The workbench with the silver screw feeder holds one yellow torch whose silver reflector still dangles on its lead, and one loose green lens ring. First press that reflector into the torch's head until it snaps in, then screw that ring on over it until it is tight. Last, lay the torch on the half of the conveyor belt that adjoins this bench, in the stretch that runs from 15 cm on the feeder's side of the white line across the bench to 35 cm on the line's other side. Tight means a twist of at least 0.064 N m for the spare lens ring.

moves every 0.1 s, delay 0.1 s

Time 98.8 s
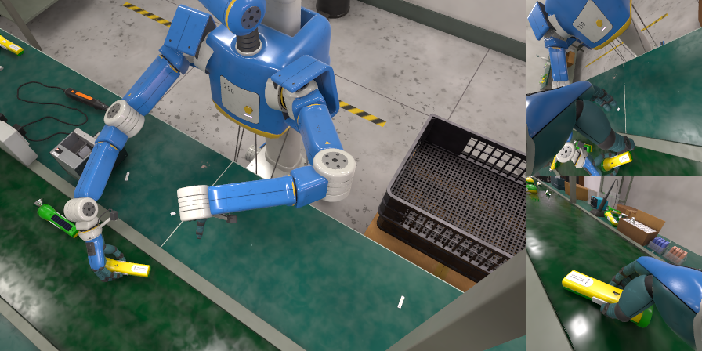C558 R370804362540591494484500401031t514522624i521569625m504569625e374754469 L443746372480595476509477403071t516496625i521410626m504410625e528705381

R501501502t502517496i499488497m501494498
Rt499500500i500500501m500499500
Rt500498500i500502500m500502500
Rt500496500i500504500m499504500
Rt501491500i500510499m500510500
Rt501480500i500523499m500523499
Rt501484500i500518500m501518500
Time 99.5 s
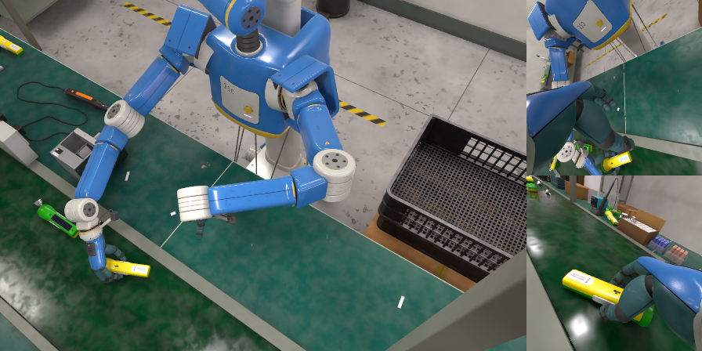C558 R370805362540591494484501401045t514516624i521576626m503576626e374755469 L443746372480595476509477403071t516496625i521410626m504410625e528705381

Ri500511500m501511500
Ri500501500
hold
Rm500499500
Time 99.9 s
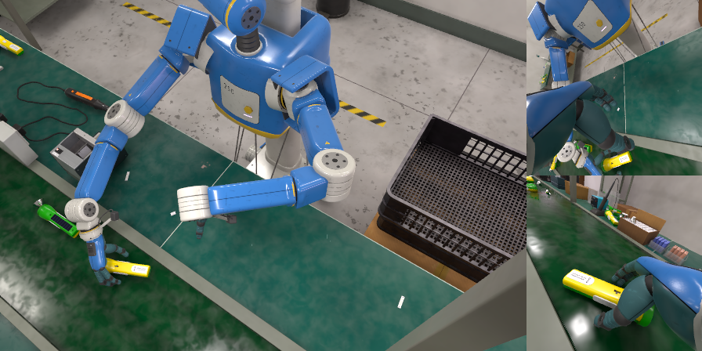C558 R370805362540591494484501401074t515502624i521591626m504591626e374755469 L443746372480595476509477403071t516496625i521410626m504410625e528705381

Rt500501500
R498492502
R496482503
R493467503
R491455505
R493447509
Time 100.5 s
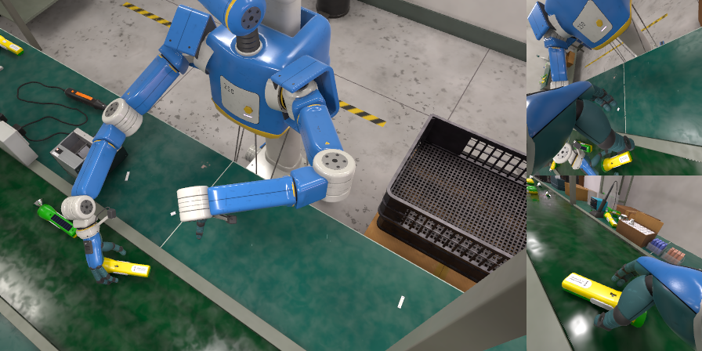C558 R368798362540591494484501401073t515503624i521591626m504591626e370751470 L443746372480595476509477403071t516496625i521410626m504410625e528705381

R500446517
R507452522e477485521
R512461523e479487522
R514472520
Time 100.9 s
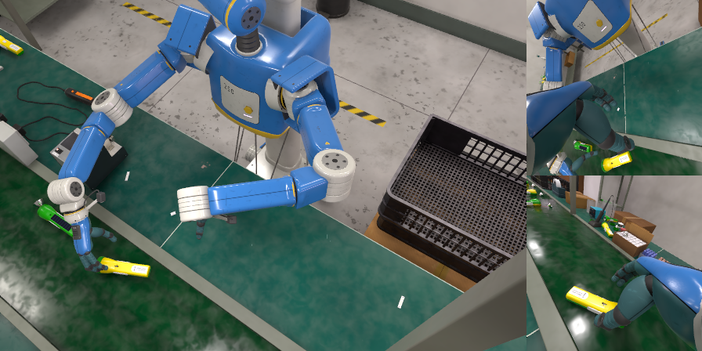C558 R368779368540592494484500401073t515503624i521591626m504591626e362745478 L443746372480595476509477403071t516496625i521410626m504410625e528705381

R511480515
R507487509
R503493504
R501497502
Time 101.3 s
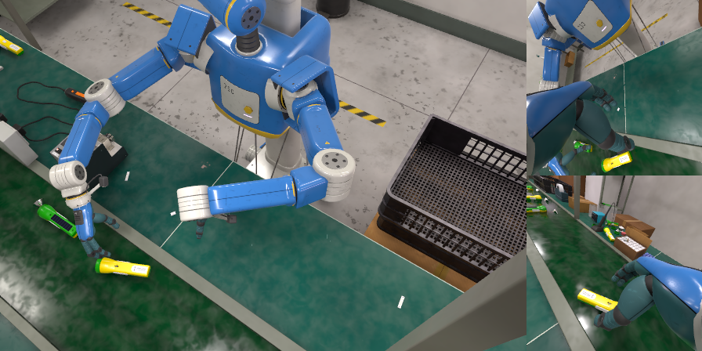C558 R372772373540591494484501401073t515503624i521591626m504591626e359743482 L443746372480595476509477403071t516496625i521410626m504410625e528705381

hold
hold
hold
hold
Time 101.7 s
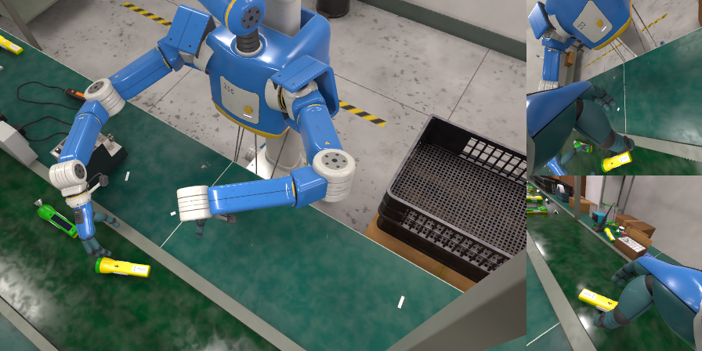C558 R372772373540591494484501401073t515503624i521591626m504591626e359743482 L443746372480595476509477403071t516496625i521410626m504410625e528705381

hold
hold
hold
hold
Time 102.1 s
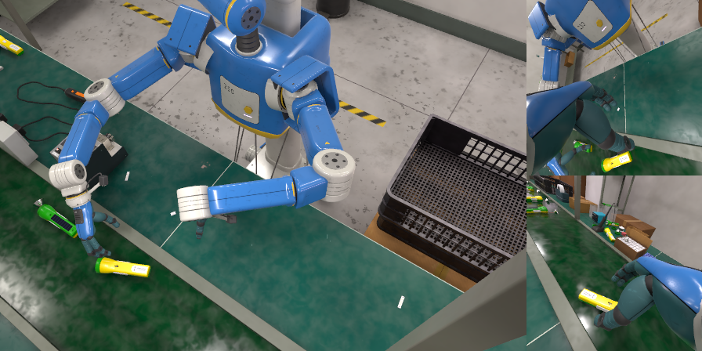C558 R372772373540591494484501401073t515503624i521591626m504591626e360743482 L443746372480595476509477403071t516496625i521410626m504410625e528705381

done
